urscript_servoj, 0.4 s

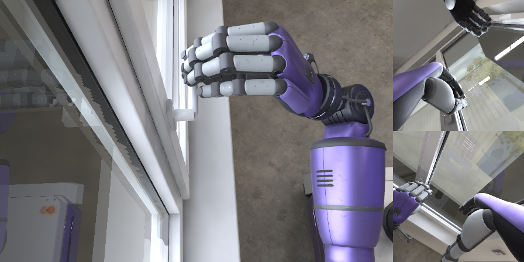R joints 114 48 -54 116 -90 116 -116, 578 -329 1427, 0 0 -100, 100 0 0, 168, tips 26 -18 216, 37 182 218, 7 183 219, -22 184 213, -49 181 180. L joints 60 7 -79 110 -66 -84 74, 766 -94 1278, 100 0 -2, -2 1 -100, 14, tips 28 -54 219, 36 -92 216, 7 -96 216, -22 -100 211, -48 -101 191. Torso joints 455. Camera 731 325 1842, 5 -45 -89, -100 2 -7
servoj([1.9884, 0.8456, -0.9378, 2.0167, -1.5719, 2.0268, -2.0323]) # right
rq_move(0) # right
set_thumb([0.026, -0.018, 0.216]) # right
set_index([0.037, 0.182, 0.218]) # right
set_middle([0.007, 0.183, 0.219]) # right
set_ring([-0.022, 0.184, 0.213]) # right
set_little([-0.049, 0.181, 0.180]) # right
servoj([1.0516, 0.1293, -1.3712, 1.9222, -1.1484, -1.4712, 1.2838]) # left
rq_move(234) # left
set_thumb([0.028, -0.054, 0.219]) # left
set_index([0.036, -0.092, 0.216]) # left
set_middle([0.007, -0.096, 0.216]) # left
set_ring([-0.022, -0.100, 0.211]) # left
set_little([-0.048, -0.101, 0.191]) # left
set_torso([0.455])

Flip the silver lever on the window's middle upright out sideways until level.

servoj([1.9875, 0.8461, -0.9381, 2.0174, -1.5725, 2.0261, -2.0324]) # right
servoj([1.0463, 0.1349, -1.3901, 1.9071, -1.1781, -1.4778, 1.3173]) # left
rq_move(219) # left
set_thumb([0.027, -0.048, 0.220]) # left
set_index([0.036, -0.097, 0.216]) # left
set_middle([0.007, -0.102, 0.216]) # left
set_ring([-0.022, -0.106, 0.211]) # left
set_little([-0.048, -0.107, 0.191]) # left
